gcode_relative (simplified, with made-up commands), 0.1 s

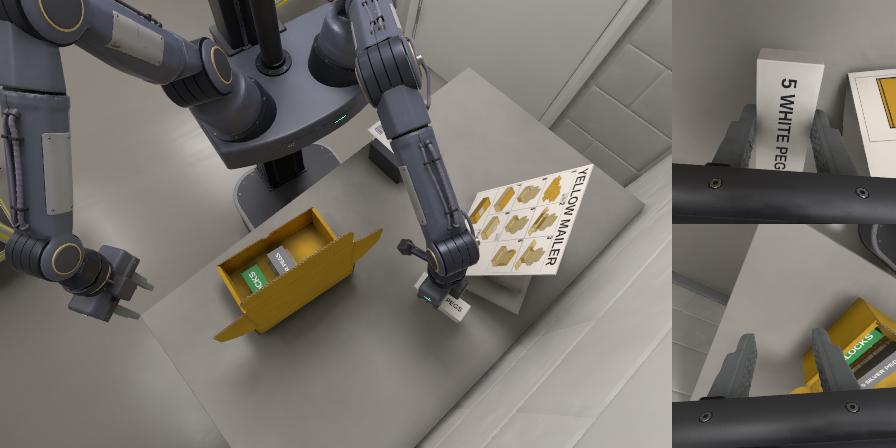R 357 -506 206, 14 9 -99, -64 77 -2, 44. L 643 2 73, 13 4 -99, -29 96 0, 41. Base. Camera 699 -299 964, -32 21 -92, 55 83 0

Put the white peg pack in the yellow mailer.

T2 G91 G1 X-6.5 Y3.4 Z20.5 A0.0 B0.0 C-1.0 S36.6
